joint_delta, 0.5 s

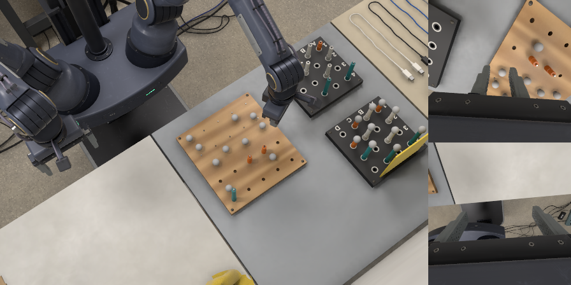R joints -11 4 4 94 -20 87 16, 385 -225 1060, 0 0 -100, 0 -100 0, 110. L joints 1 32 -4 82 -20 67 29, 524 283 901, -1 0 -100, 43 -90 -1, 32. Torso joints 429. Base. Camera 939 -141 2063, -36 19 -92, 56 83 -5

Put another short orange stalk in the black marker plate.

R500499500501500500500500 L441586507443501493572500
